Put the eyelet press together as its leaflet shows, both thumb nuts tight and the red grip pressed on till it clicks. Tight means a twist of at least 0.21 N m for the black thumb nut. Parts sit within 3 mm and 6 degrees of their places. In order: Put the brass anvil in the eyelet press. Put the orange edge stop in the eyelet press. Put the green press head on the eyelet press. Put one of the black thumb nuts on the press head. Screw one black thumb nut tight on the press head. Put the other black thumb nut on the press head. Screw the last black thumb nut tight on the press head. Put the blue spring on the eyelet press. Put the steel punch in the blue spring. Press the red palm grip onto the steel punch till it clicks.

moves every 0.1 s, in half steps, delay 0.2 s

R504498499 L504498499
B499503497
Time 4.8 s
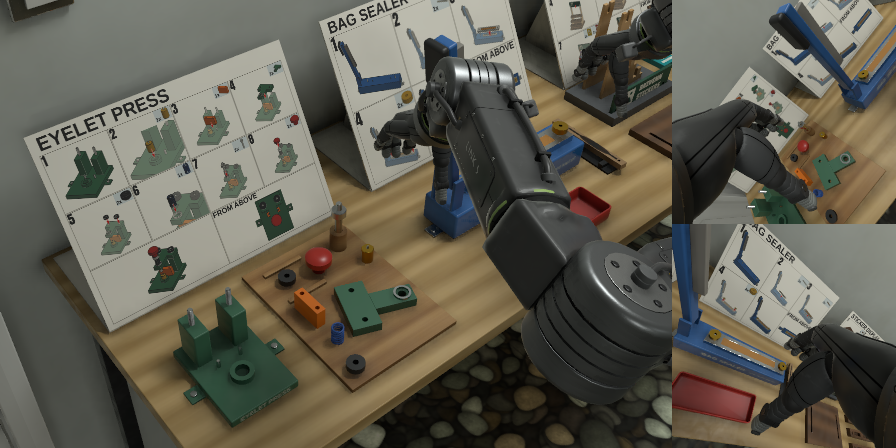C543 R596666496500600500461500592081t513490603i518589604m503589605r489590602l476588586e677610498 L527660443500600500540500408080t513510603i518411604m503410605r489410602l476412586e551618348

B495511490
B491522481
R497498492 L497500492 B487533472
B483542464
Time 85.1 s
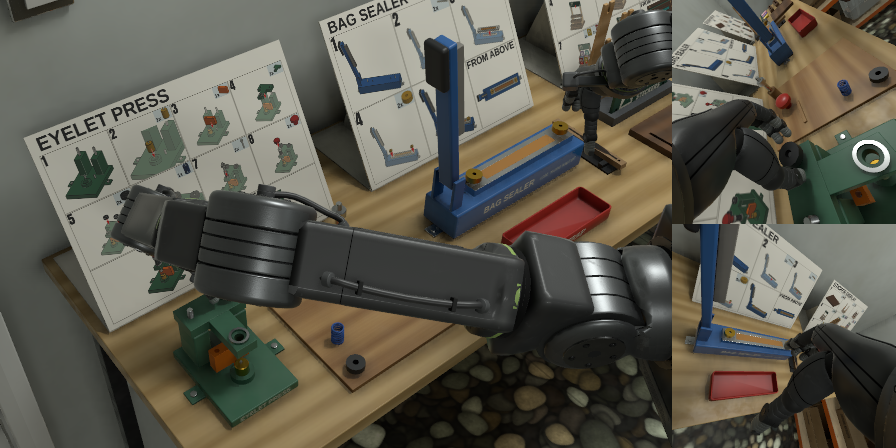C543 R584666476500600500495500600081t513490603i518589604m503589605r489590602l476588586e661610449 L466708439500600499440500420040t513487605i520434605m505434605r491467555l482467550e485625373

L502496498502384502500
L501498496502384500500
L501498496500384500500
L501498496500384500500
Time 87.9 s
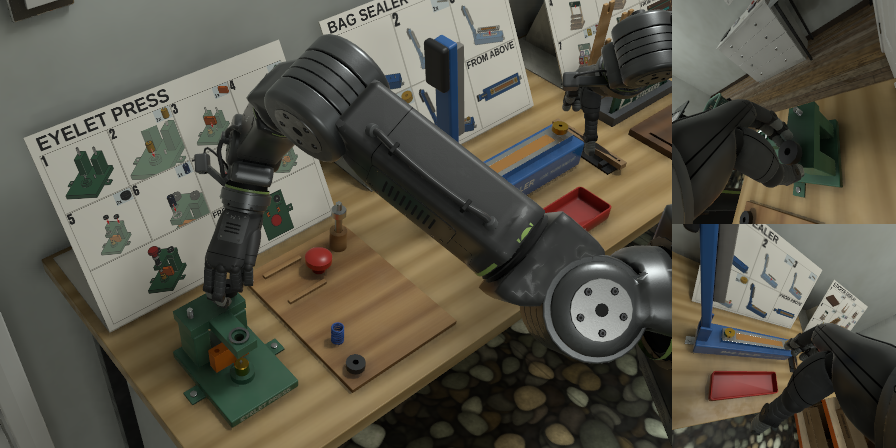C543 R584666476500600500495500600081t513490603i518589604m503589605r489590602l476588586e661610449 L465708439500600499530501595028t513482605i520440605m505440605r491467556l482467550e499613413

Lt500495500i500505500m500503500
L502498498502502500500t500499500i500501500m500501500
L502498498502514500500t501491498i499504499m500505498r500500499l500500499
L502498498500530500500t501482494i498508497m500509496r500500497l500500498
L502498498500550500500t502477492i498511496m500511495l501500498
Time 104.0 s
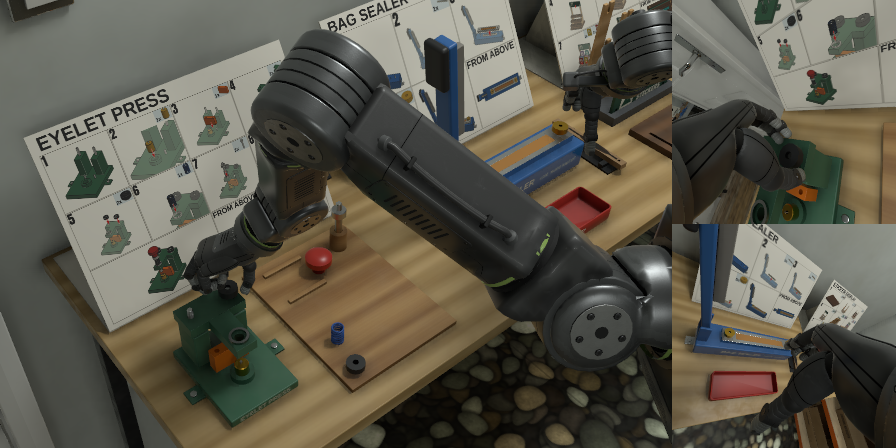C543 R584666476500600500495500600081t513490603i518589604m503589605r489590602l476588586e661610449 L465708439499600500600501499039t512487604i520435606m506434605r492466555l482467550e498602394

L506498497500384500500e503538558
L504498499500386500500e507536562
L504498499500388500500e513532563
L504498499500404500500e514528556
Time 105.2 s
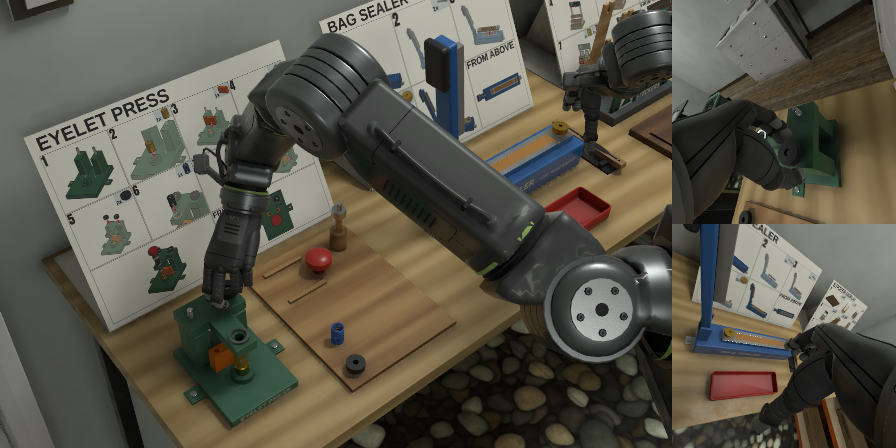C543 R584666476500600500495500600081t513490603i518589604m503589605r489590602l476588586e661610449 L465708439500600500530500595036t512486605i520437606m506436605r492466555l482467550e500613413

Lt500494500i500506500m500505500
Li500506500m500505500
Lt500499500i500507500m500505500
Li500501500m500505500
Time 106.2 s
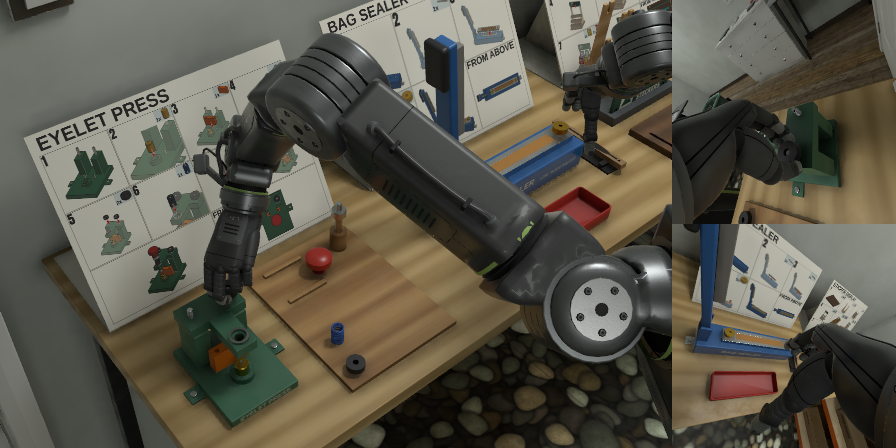C543 R584666476500600500495500600081t513490603i518589604m503589605r489590602l476588586e661610449 L465708439500600500530500595020t512478605i520446606m505444605r492466554l482467548e500613413

L504496497500568500500r500500498l500500498
L504496497500578500500e499474472
L504498497500584500500r500500498l500500498
L502498498500586500500e488480455
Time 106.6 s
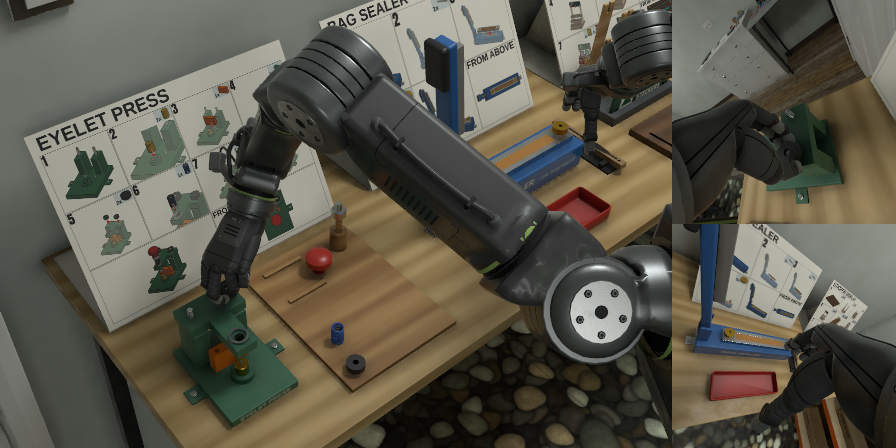C543 R584666476500600500495500600081t513490603i518589604m503589605r489590602l476588586e661610449 L465708439500600500553500585019t512478605i520446606m505445605r492466551l483467546e501610411

L502496498500586500500r500500498l500499498e484484448
L502496500500584500500
L502496500502584500500
L502498500502584500500r500499499l500499499
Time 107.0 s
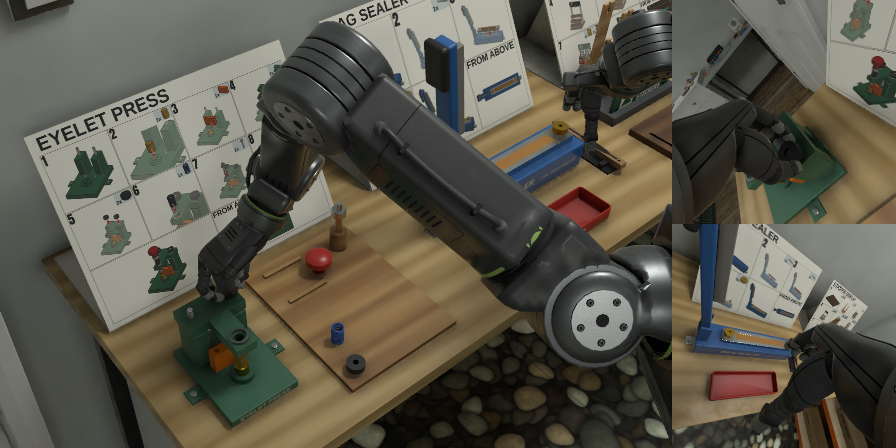C543 R584666476500600500495500600081t513490603i518589604m503589605r489590602l476588586e661610449 L465708439500600499587500549019t512478605i520446606m505446605r492466549l482467544e499606404

L502498500500586500500e497482462
L502498500500586500500
L502496500500584500500
L502498500500584500500t503476492m500508497r499499499e488498447
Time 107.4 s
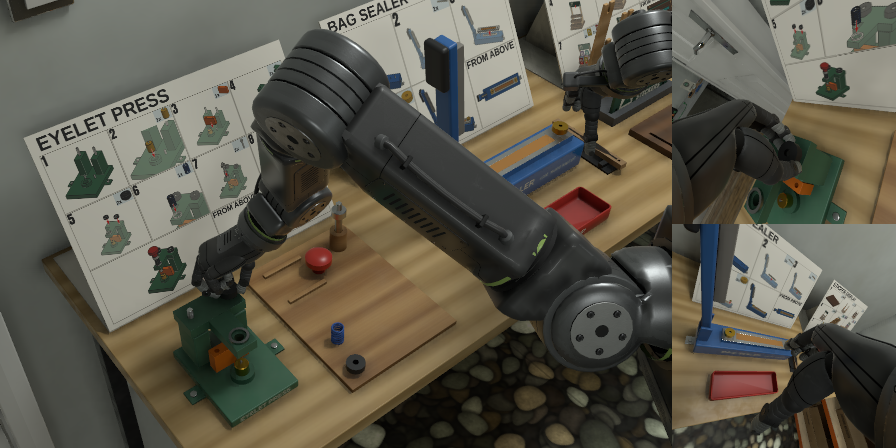C543 R584666476500600500495500600081t513490603i518589604m503589605r489590602l476588586e661610449 L465708439500600500600500502019t512478605i520446606m505446605r492466548l482465543e498603396

L502498500500584500500
L502498500502586502500
L502498500502584500500
L502496500502584500500
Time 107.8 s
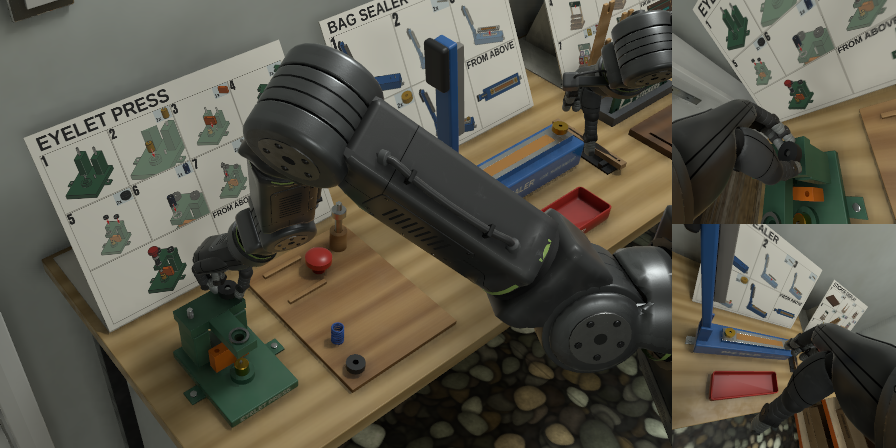C543 R584666476500600500495500600081t513490603i518589604m503589605r489590602l476588586e661610449 L465708439500600499589499454019t512478605i520447606m505446605r491465547l482465543e496602388

L502496500500584500500
L502496500500586502500
L502496500500586500500
L504496499500586500500
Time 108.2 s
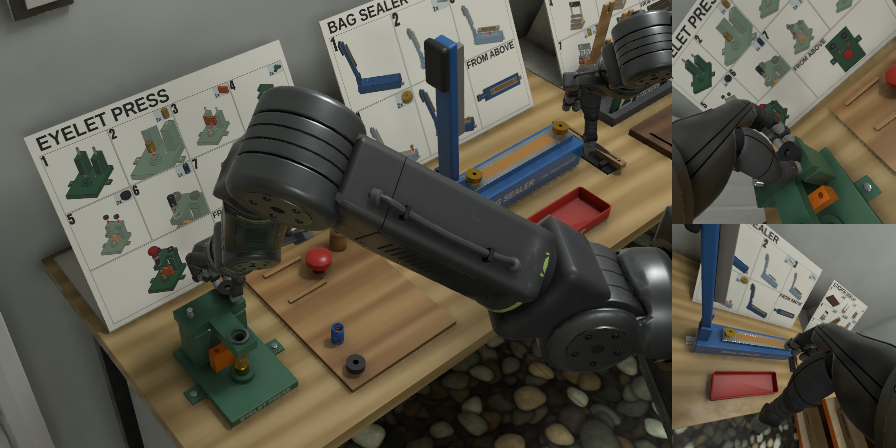C543 R584666476500600500495500600081t513490603i518589604m503589605r489590602l476588586e661610449 L465708439501600500556499417019t512478605i520447606m505446605r491465547l482465543e493605377

L504496499502584500500
L504496499502584500500e476550480
L504496499502584500500
L504496497500584500500
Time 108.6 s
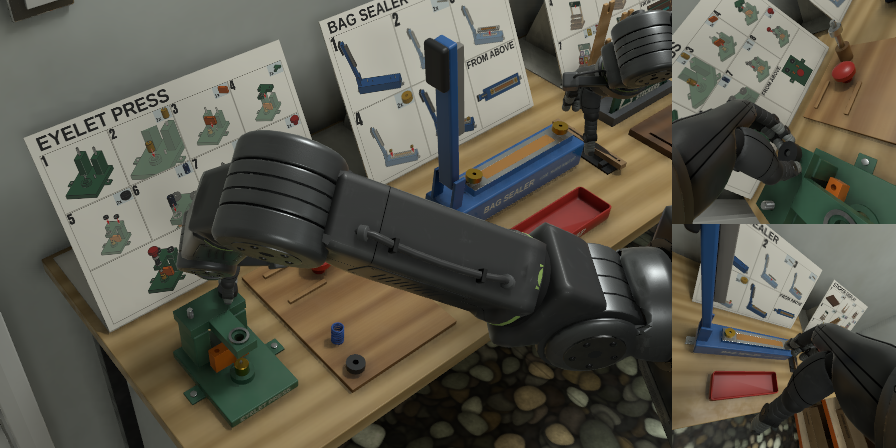C543 R584666476500600500495500600081t513490603i518589604m503589605r489590602l476588586e662610449 L465708439500600499509499400019t511478605i520447606m505446605r491465547l482465543e490610371

L502496498500584500500
L502498500500584500500t505476491r500499500
L502498498500582500500
L502498498500570500500
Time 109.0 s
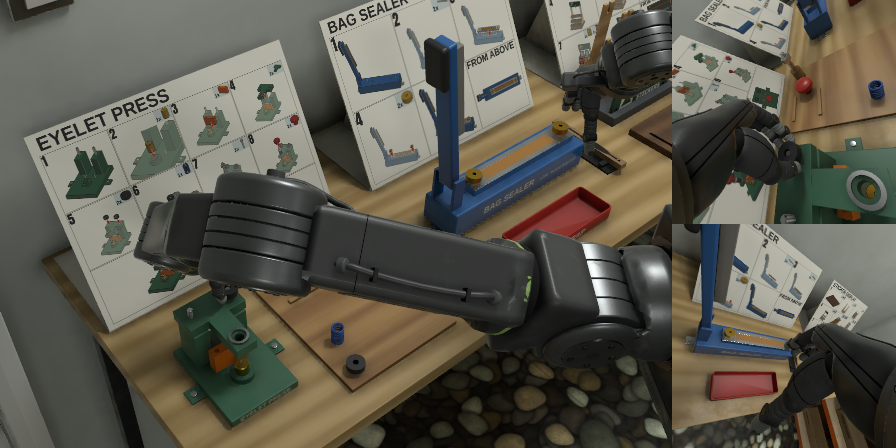C543 R584666476500600500495500600081t513490603i518589604m503589605r489590602l476588586e662610449 L466708439500600500460500408019t511478605i520447606m505446605r491465547l482465543e487619370

L502498500500556500500
L504498499500534500500
hold
hold
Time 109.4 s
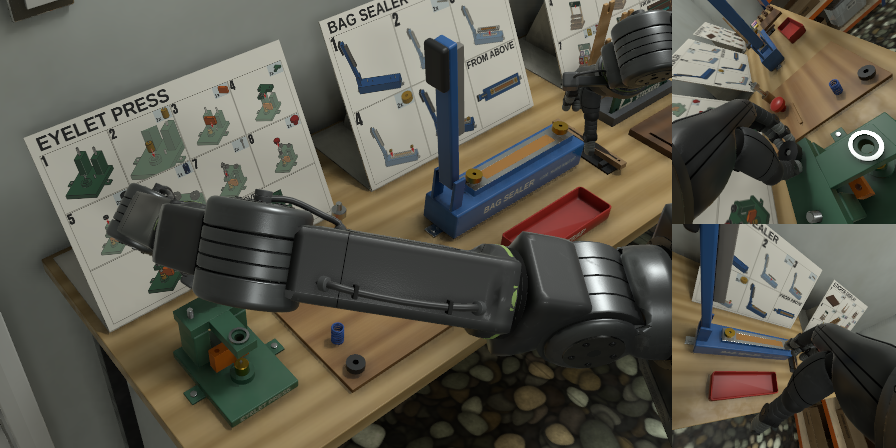C543 R584666476500600500495500600081t513490603i518589604m503589605r489590602l476588586e662610449 L465708439500600500425499433019t513478604i520446606m505446605r491464547l482465543e484627374

hold
hold
Lt501488497i499507498m500504499
Lt500499500i500501500m500501500
Lt500501500i500499500m500499500
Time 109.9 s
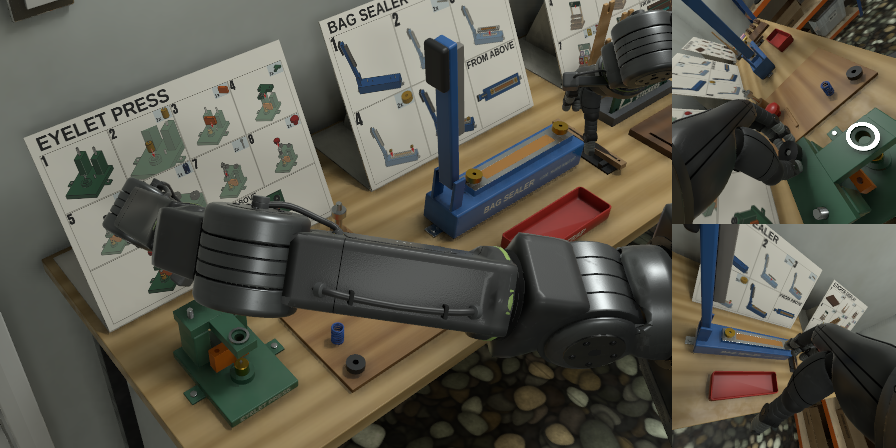C543 R584666476500600500495500600081t513490603i518589604m503589605r489590602l476588586e662610449 L465708439500600499420499439019t513478604i520446606m505446605r491464547l482465543e484629374

Lt500501500i500498500m500498500
L502498498t500501500i500497500m500497500
Lt500502500i500497500m500497500
Lt500507499i500491499m500491500r500502502l500500502
Li500491499r500502503l500501503
Lt500504500r500502506l501502504
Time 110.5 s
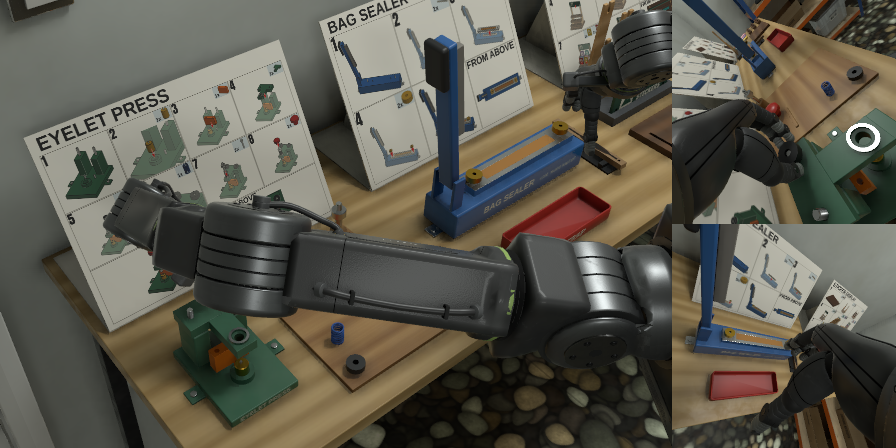C543 R584666476500600500495500600081t513490603i518589604m503589605r489590602l476588586e661610449 L466708439500600499421499439025t513482605i520443606m505443605r491464547l482465543e484629374

Ll500501504
hold
Lm500499500r500500502l500500502
L502498498500490500500r500500502l501501502
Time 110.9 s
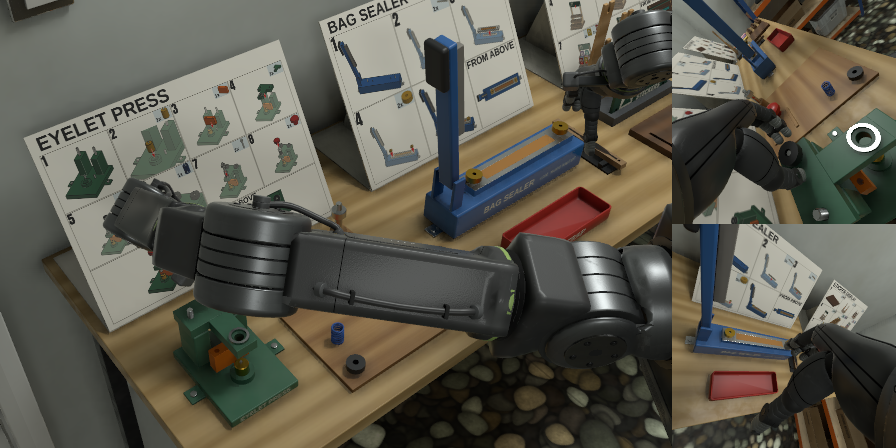C543 R584666476500600500495500600081t513490603i518589604m503589605r489590602l476588586e661610449 L465708439500600500421499439039t513487604i520434605m505435605r491466552l482467547e484629375

L502498498500472500500
L502496500500446500500
L504496499502418500500
L504496497502398500500
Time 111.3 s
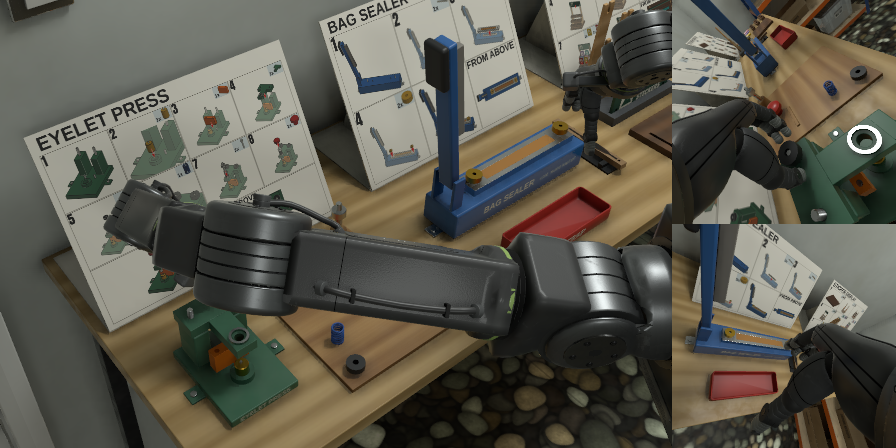C543 R584666476500600500495500600081t513490603i518589604m503589605r489590602l476588586e661610449 L465709439500600499425499434040t513487605i520434605m505434605r491466555l482467550e484628374

L501496496500388500500
L501496496500384500500
L501498496500384500500
L502498498500384502500
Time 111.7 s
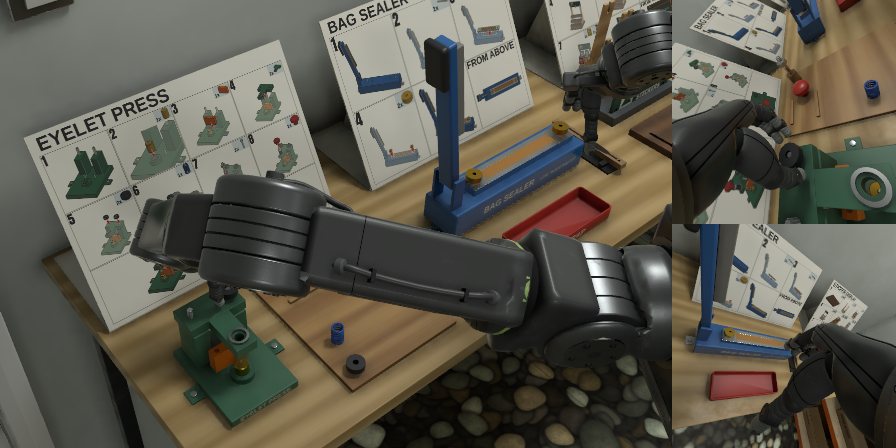C543 R584666476500600500495500600081t513490603i518589604m503589605r489590602l476588586e661610449 L466708440500600500468500405040t513487605i520434605m505434605r491466555l483468550e487617370

L502498498500384502500
L502498498500384502500
L502498498500384502500e529460582
L501498496500384500500
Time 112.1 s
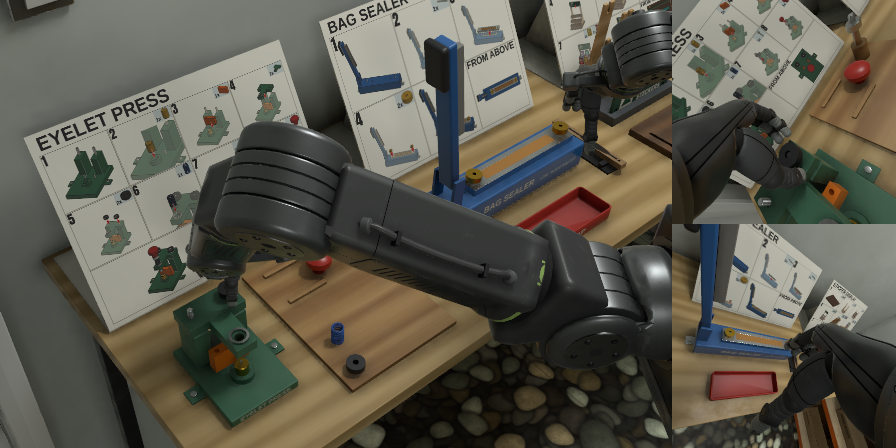C543 R584666476500600500495500600081t513490603i518589604m503589605r489590602l476588586e661610449 L465708439501600500535500406040t513487605i520434605m505434605r491466555l483468550e492607373

L503500495500384500500
L504500497500384500500
L504500497498386500500e508514568
L504500497498386500500
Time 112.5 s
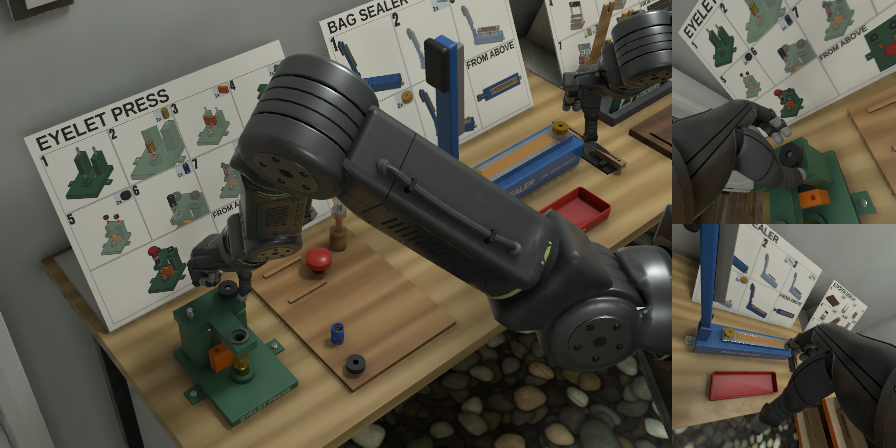C543 R584666476500600500495500600081t513490603i518589604m503589605r489590602l476588586e661610449 L465708439501600501587500450040t513487605i520434605m505434605r491466555l483468550e496601387

L506500497498384500500
L506498497500384500500
L506498499500384498500e496540554
L504498499500384498500e503538558
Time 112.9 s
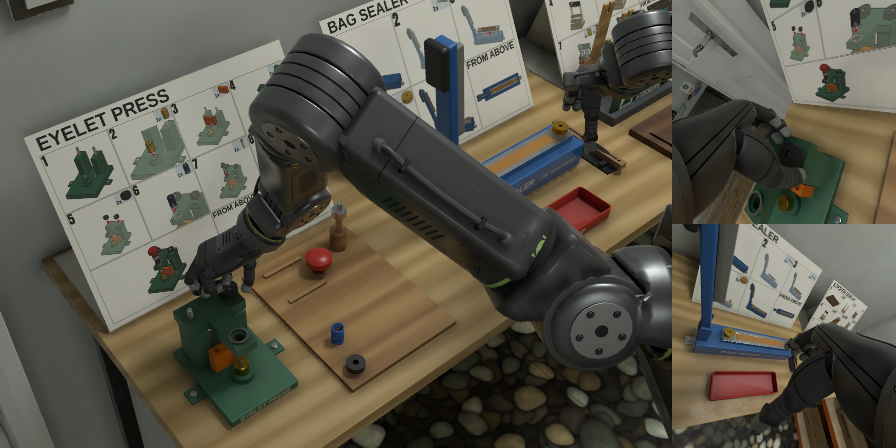C543 R584666476500600500495500600081t513490603i518589604m503589605r489590602l476588586e661610449 L465708439500600500599500515040t513487605i520434605m505434605r491466555l483468550e497604397

L504500499500384498500e510536565
L504498499500396500500e518530564
L504498499500414500500e518524554
L502498502500440500500
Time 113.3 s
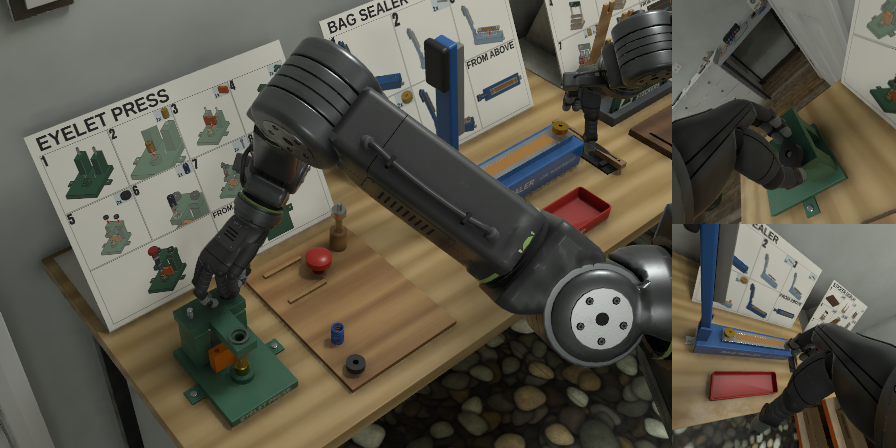C543 R584666476500600500495500600081t513490603i518589604m503589605r489590602l476588586e661610449 L465708438500600500567500575040t513487605i520434605m505434605r491466555l483468550e497610406

L502498500e508512523
hold
hold
Lt500495500i500505501m500504501
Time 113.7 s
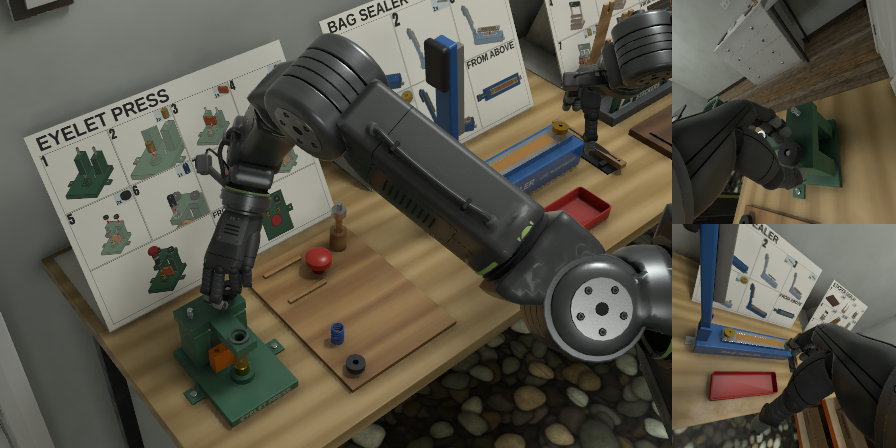C543 R584666476500600500495500600081t513490603i518589604m503589605r489590602l476588586e661610449 L465708439500600499531500595040t513487605i520434605m505434605r491466555l483468550e500613413

hold
Lt500495500i500505500m500505500
Lt500495500i500507500m500506500
Lt500495500i500507500m500506500
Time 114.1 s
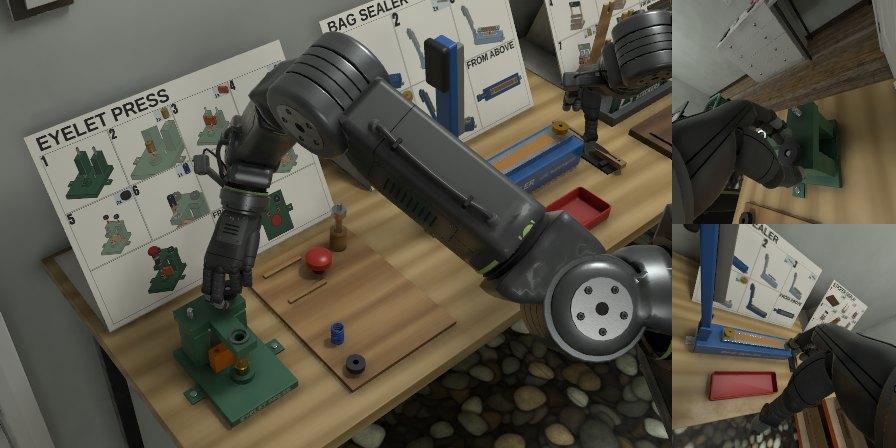C543 R584666476500600500495500600081t513490603i518589604m503589605r489590602l476588586e661610449 L465708439500600499530500595034t513484605i520437606m505437606r491466555l483468550e500613413

Lt500495500m500505500
Lt500495500i500507500m500506500
Lt500498499i499503499m500502499
Lt500490497i499506498m500505498r500500499l500499499
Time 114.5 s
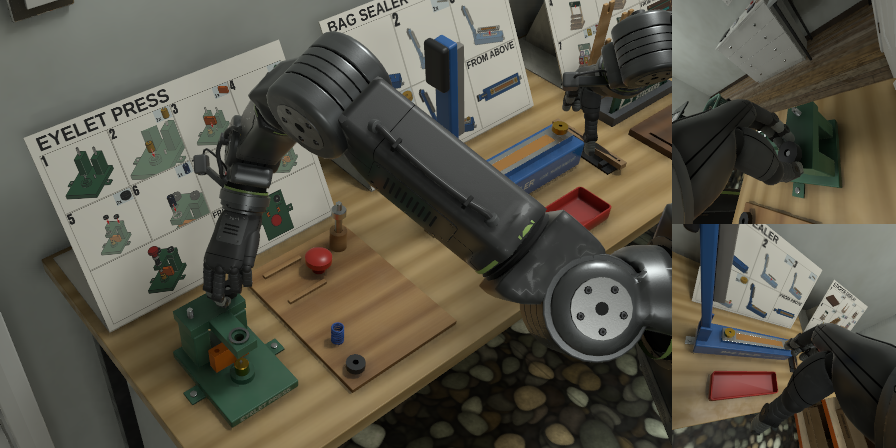C543 R584666476500600500495500600081t513490603i518589604m503589605r489590602l476588586e661610449 L465708439500600499530500595022t513479605i521445606m505443606r491466555l483468550e500613413

Lt501481494i498509497m499508496r500500497l500500498
Lt501483495i499508497
Lt502483495i498509497l500500498
L504496497500506500500m500508497r500500498l501500498
L504496497502520500500r500500498
L504496499502540500500r500500498l501500498
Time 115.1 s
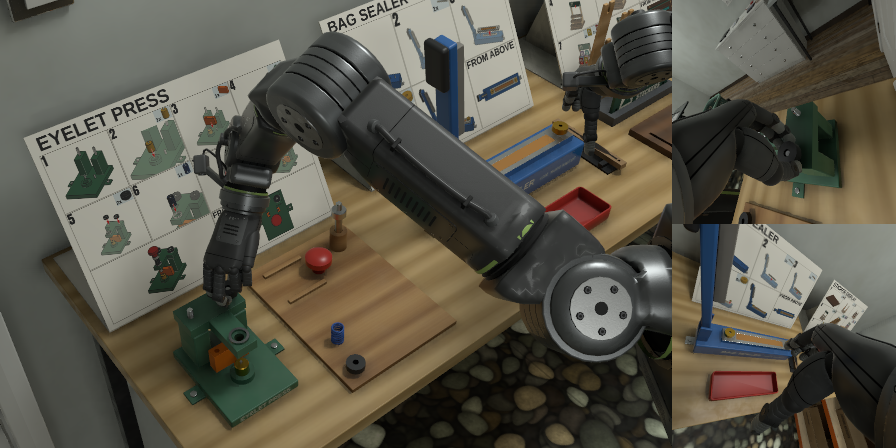C543 R584666476500600500495500600081t513490603i518589604m503589605r489590602l476588586e661610449 L465708439500600499530500595019t513478604i520446605m505444605r492466552l482467548e500613413

L504496499500560500500t501482495m500509497r500500498l500500498
L504496499500574500500t500484496m500508498r500500498e503474481
L502496500500582500500t499482495i499510497m500508497r500499498l500500498e496474468
L504496499500584500500t499480494i499511497m500509496l500499499e485480454
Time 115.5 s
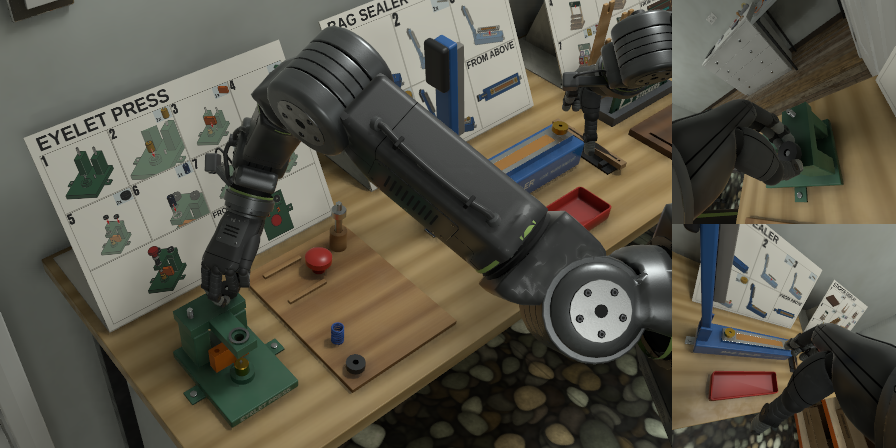C543 R584666476500600500495500600081t513490603i518589604m503589605r489590602l476588586e661610449 L465708439501600500548500588019t514478604i520446605m505445605r492466550l483467545e501611412

L504496499500586500500t499478492i499512496m500510495e482484446
L504496501502586500500r500499499l500499499
L504498501502586500500
L504496499502584500500i498510497l500499499
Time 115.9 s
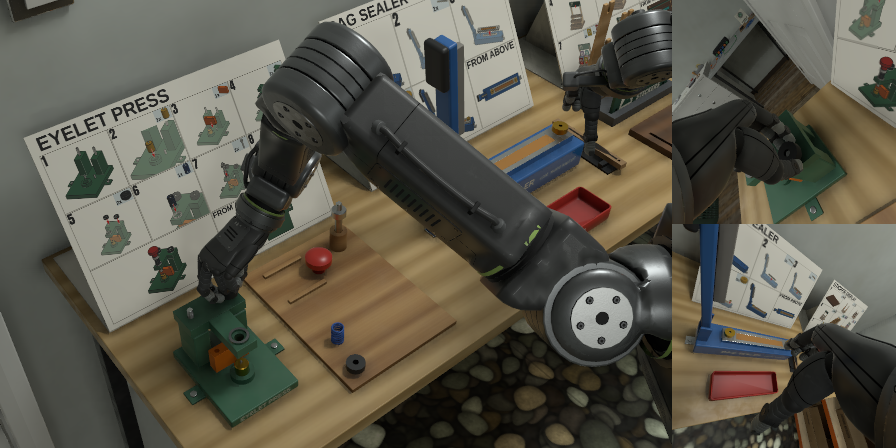C543 R584666476500600500495500600081t513490603i518589604m503589605r489590602l476588586e661610449 L465708439500600499583500555018t514478605i520447605m505445605r492466548l482467544e499607405

L504498497500584500500e499480464
L504498497500584500500m500511496r500499499
L504496497500584500500
L504496497500584500500e489494449
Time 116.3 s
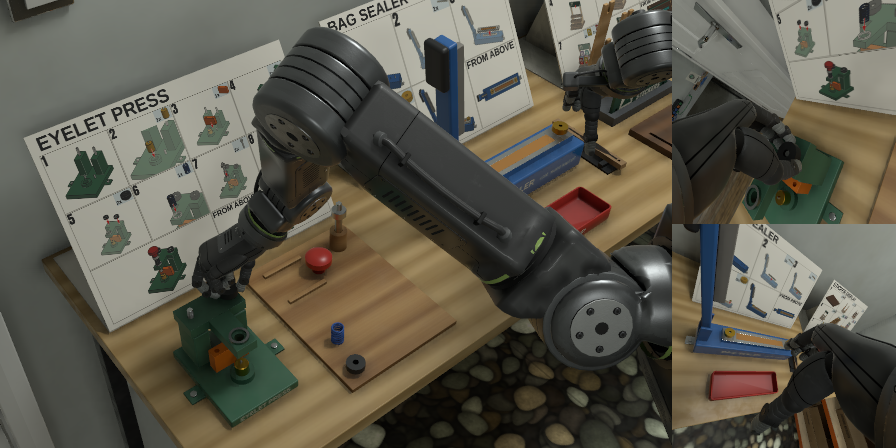C543 R584666476500600500495500600081t513490603i518589604m503589605r489590602l476588586e661610449 L465708439501600500600500508018t513477604i520448605m505445605r492465548l482466543e498603398

L502496498502584500500
L502496498502586500500
L502496498500586502500
L502496498500584502500
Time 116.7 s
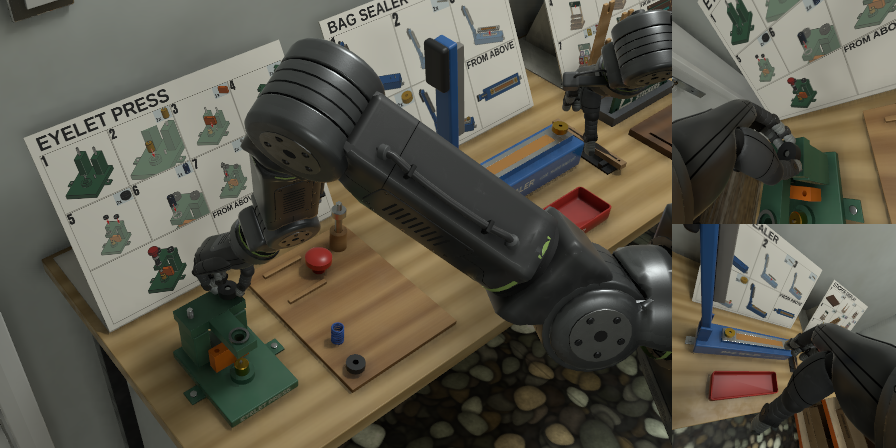C543 R584666476500600500495500600081t513490603i518589604m503589605r489590602l476588586e661610449 L465708439501600500591499460018t513477604i520448605m505445605r492464547l482465543e497602389

L502496498500584502500
L502496498500584500500
L500498498500586500500
L500496498500586500500
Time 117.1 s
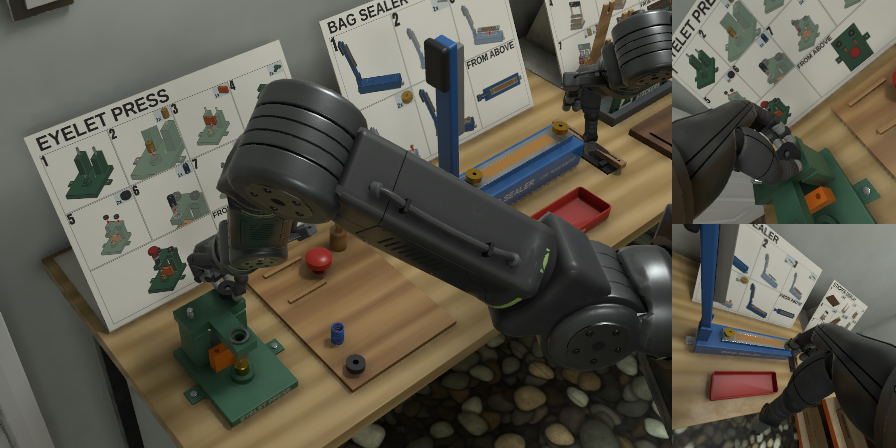C543 R584666476500600500495500600081t513490603i518589604m503589605r489590602l476588586e661610449 L466708439500600500561500421018t513478604i520448605m505445605r492464547l482465543e493604378

L500496498502584500500
L500498498502584500500e480548477
L500496498502584500500
L500498498500584500500
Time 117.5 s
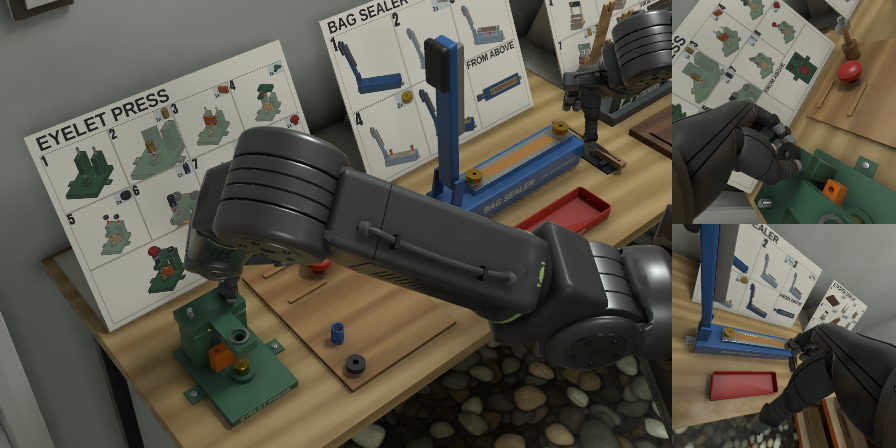C543 R584666476500600500495500600081t513490603i518589604m503589605r489590602l476588586e661610449 L466708439500600499515499401018t513478604i520448605m505445605r492464547l482465543e490610371

L500498500500584500500
L500498500500584500500
L500496500500584500500
L500496500500576500500
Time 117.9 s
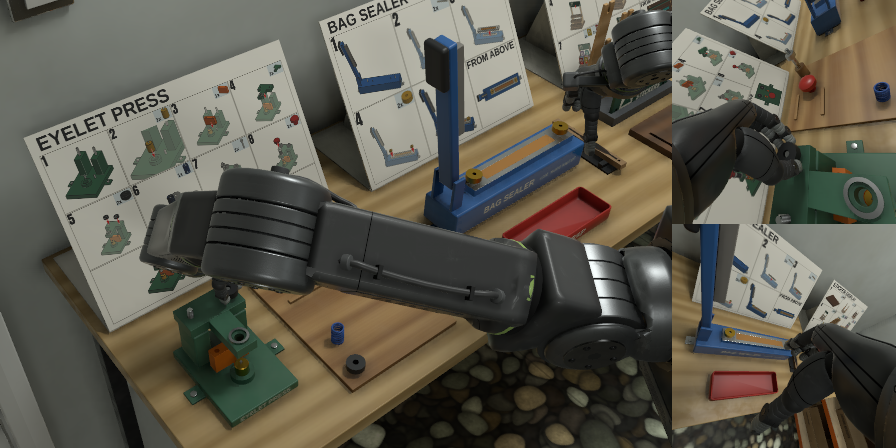C543 R584666476500600500495500600081t513490603i518589604m503589605r489590602l476588586e661610449 L466709439500600500466500406018t513478604i520448605m505445605r492464547l482465543e487618370

L500496500500564500500
L502496500502544500500
L502496502502524500500
hold
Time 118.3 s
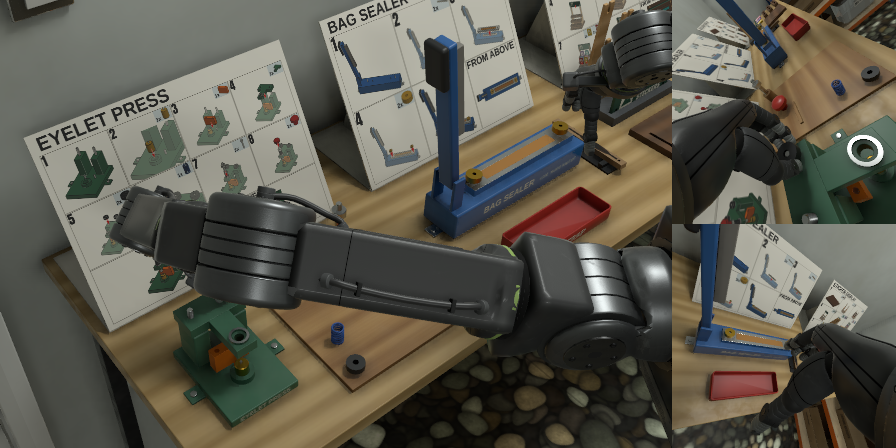C543 R584666476500600500495500600081t513490603i518589604m503589605r489590602l476588586e661610449 L466709439500600499428499431018t514478604i520448605m505446605r492464547l482465543e484626374

L502496502
hold
hold
Lt499488497i499505498m500505498
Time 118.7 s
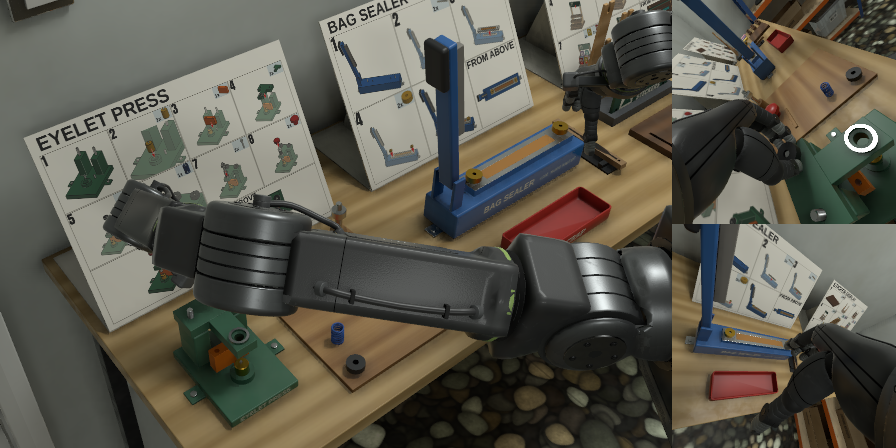C543 R584666476500600500495500600081t513490603i518589604m503589605r489590602l476588586e662610449 L466709439500600500421500439018t514478604i520448605m505446605r492464547l482465543e484629375

Lt500499500i500500501m500501500
Lt500501500i500499500m500499500
Lt500501500i500498500m500498500
Lt499501500i500498500m500497500
Lt499502500i500497500m500497500
Lt499507500i500490500m500492500r500500502l500500502
L502498498t499509499i500489500m500492500r500501503l500501502
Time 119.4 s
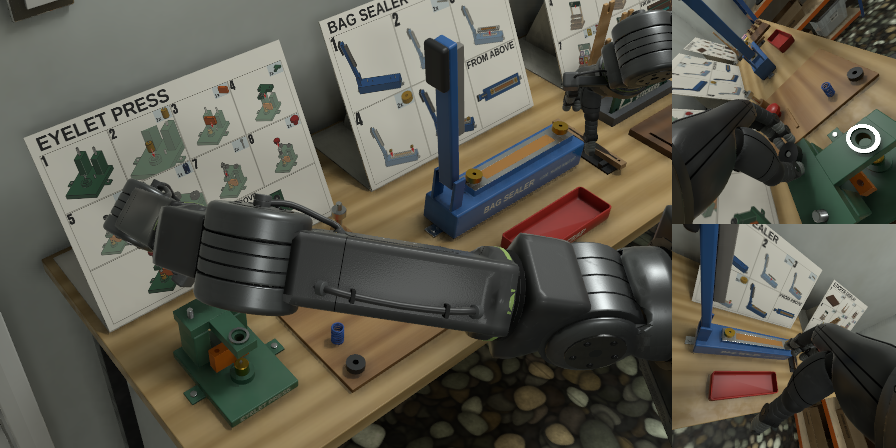C543 R584666476500600500495500600081t513490603i518589604m503589605r489590602l476588586e662610449 L466708439500600500421500439024t514481605i521446606m505443605r492464547l482465543e484629375

Lt499506500r500502506l500502505
Lt499501500i499496500l500501503
Lr500500503
Lr500500503l501500503
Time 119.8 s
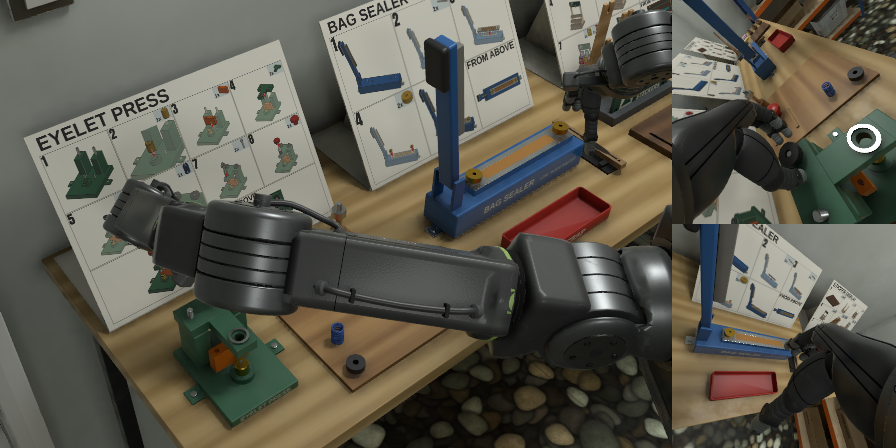C543 R584666476500600500495500600081t513490603i518589604m503589605r489590602l476588586e662610449 L466708439500600500421500439041t513489604i521435606m505435605r492466551l482467546e484629375

L502498498500490500500
L502498498500472500500
L502498500500446500500l500500501
L504498499500418500500
L502498498500398500500
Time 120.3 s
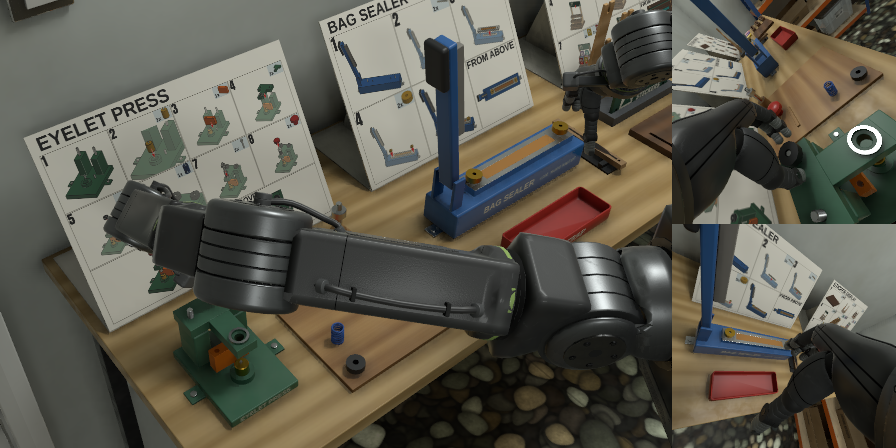C543 R584666476500600500495500600081t513490603i518589604m503589605r489590602l476588586e661610449 L465708439500600500424500434040t512487605i520434606m505434605r492466555l483467550e484628374

L501496496500388500500
L501498496500384500500
L499498496500384500500
L501498496500384502500
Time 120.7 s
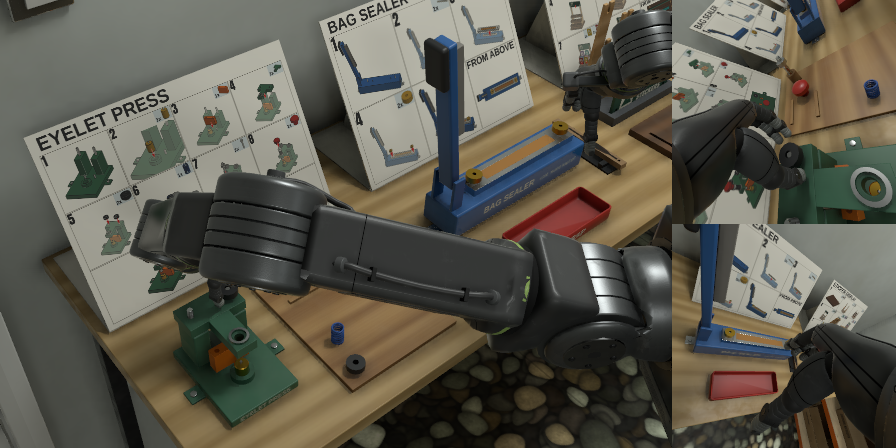C543 R584666476500600500495500600081t513490603i518589604m503589605r489590602l476588586e662610449 L466709439500600500468500405040t512487605i520434606m505434605r492466555l482467550e487617371

L501498496500384502500
L504498497500384502500e527452568
L504498497500384500500
L504498499500384500500
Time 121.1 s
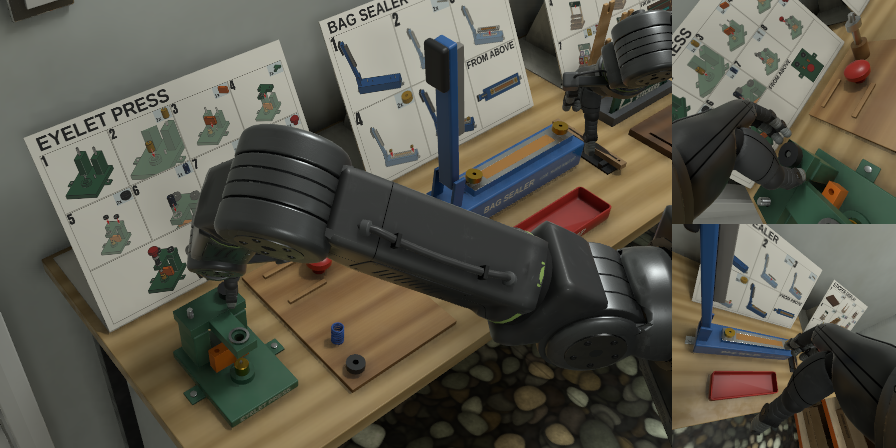C543 R584666476500600500495500600081t513490603i518589604m503589605r489590602l476588586e661610449 L465708439500600500535500406040t512487605i520434606m505434605r492466555l482467550e492608373

L504500497498384500500
L504500497498384502500
L504500497498386502500e508514566
L504500497500386500500
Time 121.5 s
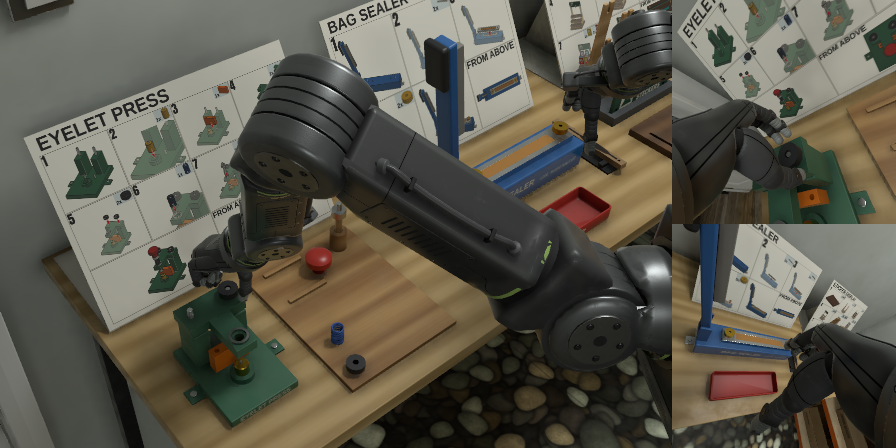C543 R584666476500600500495500600081t513490603i518589604m503589605r489590602l476588586e661610449 L465708439501600500587500450040t512487605i520434606m505434605r492466555l482467550e496601387

L504500497500384498500
L504498497500384498500e495538552
L504498499500384498500
L504498499500384500500e503540558
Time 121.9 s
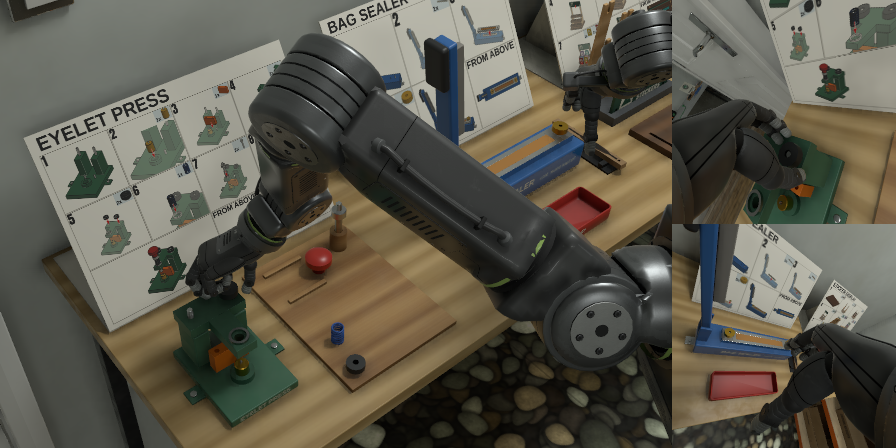C543 R584666476500600500495500600081t513490603i518589604m503589605r489590602l476588586e661610449 L465708439500600500599500515040t512487605i520434606m505434605r492466555l482467550e497604397

L504500499500384500500e510538563
L504500499500396500500e518528566
L504498501500414498500e518524556
L504496501500440500500
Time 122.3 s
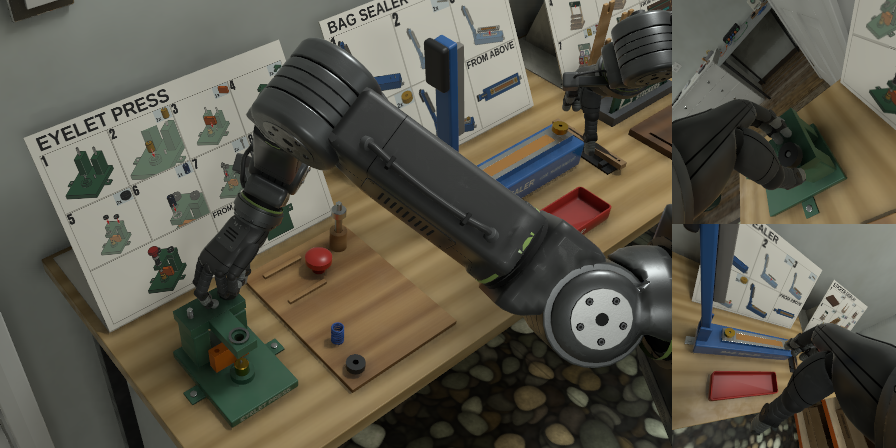C543 R584666476500600500495500600081t513490603i518589604m503589605r489590602l476588586e661610449 L465708439500600500567500575040t512487605i520434606m505434605r492466555l482467550e497610406

hold
hold
hold
Lt500495500i500506500m500505500
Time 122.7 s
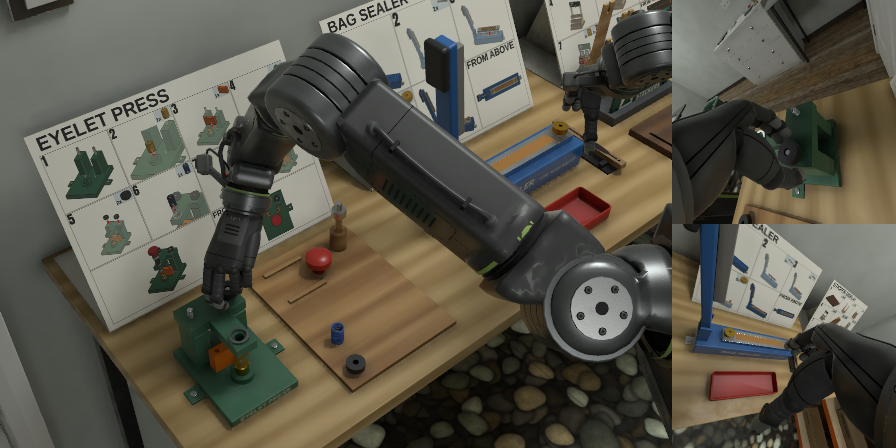C543 R584666476500600500495500600081t513490603i518589604m503589605r489590602l476588586e661610449 L465708439500600499531501595040t512487605i520434606m505434605r492466555l482467550e500613413

L502498498500500500500
Lt500495500i500506500m500505500
Lt500495500i500506500m500505500
Lt500495500i500506500m500505500
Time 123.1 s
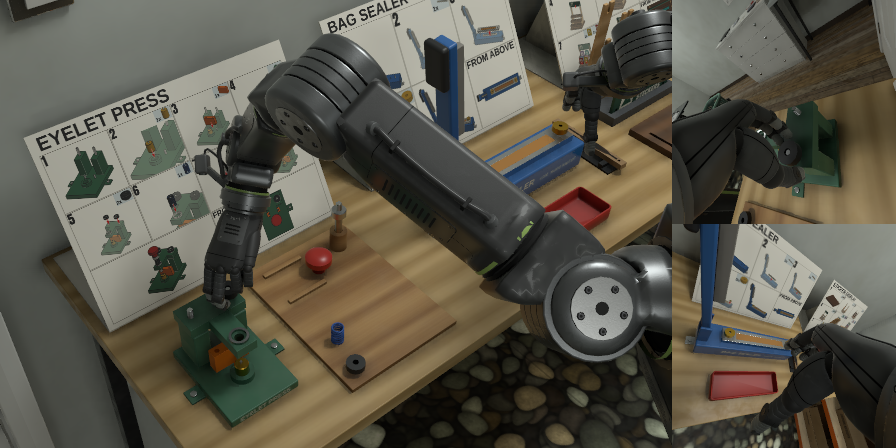C543 R584666476500600500495500600081t513490603i518589604m503589605r489590602l476588586e661610449 L465708439500600499530501595033t512484605i520438606m505438605r492466555l482467550e500614413

Lt500495500i500507500m500505500
Lt500495500i500507500m500505500
Lt500500499i500501500m500503500
Lt501487496i499508497m500506497r500500499l500500499
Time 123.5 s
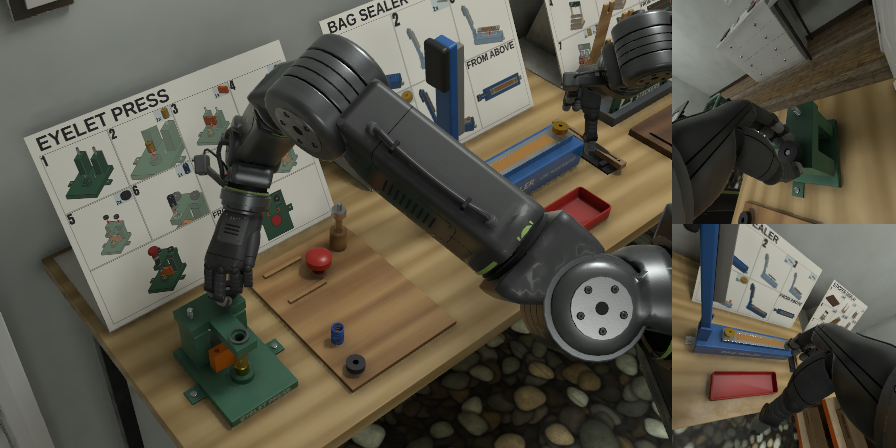C543 R584666476500600500495500600081t513490603i518589604m503589605r489590602l476588586e661610449 L465708439500600499530501595022t513479605i520445606m505444606r492466555l482467550e500614413

Lt502474491i498513495m500511495r500500497l500500498
Lt504465485i497518493m500515493
Ll501500498
Li497518493m499516493r500500498l501500498
Lr500500498
